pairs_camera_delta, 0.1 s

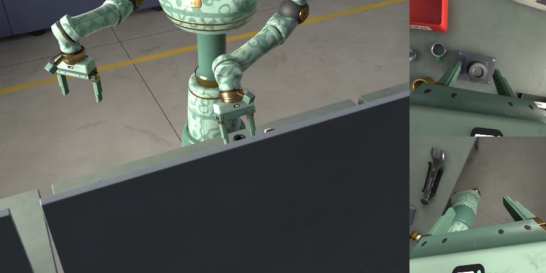R -374 -130 1540, 4 79 62, -92 -21 32, 110. L 104 9 1491, 19 95 25, -93 26 -27, 73. Base. Camera 1927, -4 -79 -62

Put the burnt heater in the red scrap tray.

R: position x=+0 y=+0 z=+0 | L: position x=+1 y=+31 z=+26 rotation rx=-0.2 ry=-0.1 rz=+0.4 | base forward=+0 left=+0 turn_left=+0.0
